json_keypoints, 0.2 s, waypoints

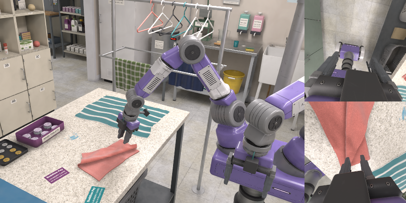R 207 -585 76, -3 -26 -97, -27 -93 25, 30. L 428 -37 231, 0 0 -100, 0 -100 0, 94. Camera 1076 -40 756, -82 -39 -43, -45 89 5
{"right": {"points": [209.9, -554.0, 191.8, 213.8, -561.7, 69.5, 200.0, -608.0, 82.2]}, "left": {"points": [427.9, -37.4, 351.0, 427.8, -94.4, 231.0, 427.9, 19.6, 231.0]}}

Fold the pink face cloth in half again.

{"right": {"points": [241.5, -601.2, 197.1, 252.0, -599.7, 75.0, 234.4, -645.7, 83.2]}, "left": {"points": [427.8, -37.6, 351.5, 427.7, -94.6, 231.5, 427.8, 19.4, 231.4]}}
